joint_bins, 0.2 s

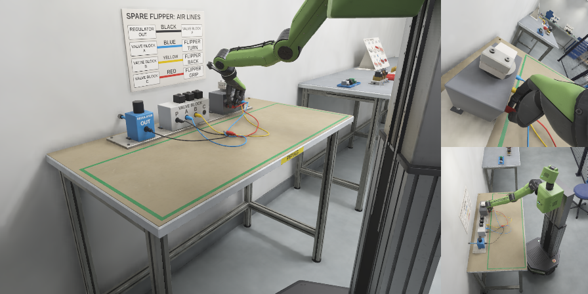R joints 25 33 52 -88 109, 452 -539 908, 13 7 -99, -56 -82 -13, 6, tips 14 35 124, 24 57 126, 6 56 125, -10 43 56. Torso joints 879. Base. Camera 193 794 1245, 21 -90 -37, -97 -23 -1

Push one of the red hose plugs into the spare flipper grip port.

133 128 120 132 126 0 128 128 128 128 128 128 128 128 128 128 128 128 128 128 128 128
